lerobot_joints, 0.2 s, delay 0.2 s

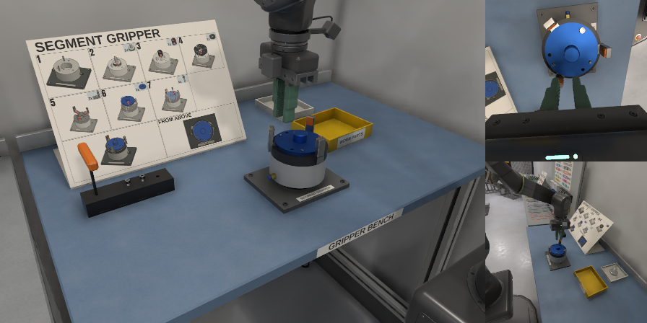R joints -27 25 90 0 65 118, 486 141 163, 0 0 -100, -100 3 0, 20. Torso joints 438. Base. Camera -38 579 459, 72 -48 -51, -55 -84 1
{"j1.pos": -26.6, "j2.pos": 24.8, "j3.pos": 89.5, "j4.pos": 0.1, "j5.pos": 65.5, "j6.pos": 118.0, "grip.pos": 18, "t1.pos": 438.3, "forward.pos": 0.0, "left.pos": 0.0, "turn_left.pos": 0.0}

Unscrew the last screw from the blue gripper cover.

{"j1.pos": -20.7, "j2.pos": 20.6, "j3.pos": 98.3, "j4.pos": -0.2, "j5.pos": 60.8, "j6.pos": 159.7, "grip.pos": 18, "t1.pos": 438.3, "forward.pos": -0.2, "left.pos": -0.2, "turn_left.pos": 0.0}
